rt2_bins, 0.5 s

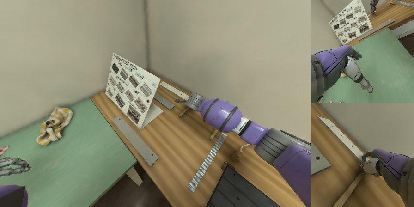R 621 -228 -19, 14 -6 -99, 89 -43 15, 0, tips 32 78 94, 30 114 120, 6 41 64, -10 38 59. L 190 458 108, 0 0 -100, -86 50 0, 96, tips 15 12 123, 21 -106 124, 4 -106 125, -13 -107 122. Base. Head 0 47. Camera 162 0 500, 69 0 -73, 0 -100 0

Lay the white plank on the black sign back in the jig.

0 95 97 128 128 128 128 255 128 128 128 127 128 129 128 128 128 128 128 128 128 128 128 128 128 128 0 128 128 128 128 128 128 128 128 128 128 128 128 128 128 128 128 128
